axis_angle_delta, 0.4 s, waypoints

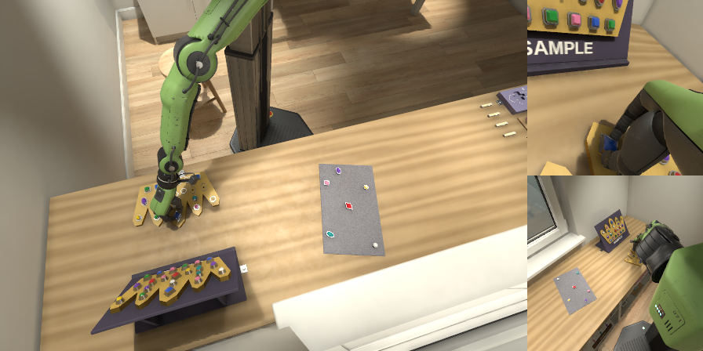R -151 -703 27, 14 -2 -99, -34 -94 -3, 6, tips 16 33 124, 15 63 125, 6 45 64, -10 42 57. Base. Camera 202 -855 882, -12 40 -91, 96 29 0

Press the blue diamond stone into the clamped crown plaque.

position: 0.0 -0.1 0.7; rotation: 0.83 0.56 -0.04 0.5; gripper: 0.4; thumb: 0.0 0.1 0.0; index: 0.0 0.1 0.0; middle: 0.0 0.0 0.0; ring: 0.0 0.0 0.0
base: 0.0 0.0 0.0
